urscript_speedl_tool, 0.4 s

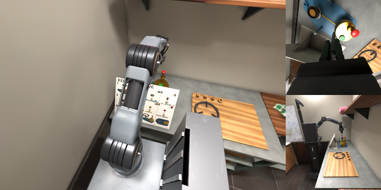R 85 541 683, -8 98 19, 92 0 40, 13. Base. Head -75 52. Camera 836, 0 79 61, 100 0 0

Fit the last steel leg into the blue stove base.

speedl(in_tool([0.134, -0.128, 0.027, 0.13, -0.01, -0.66]), a=5)
rq_move(231)
set_base([0.000, 0.000, 0.000])
set_head([0.00, 0.00])
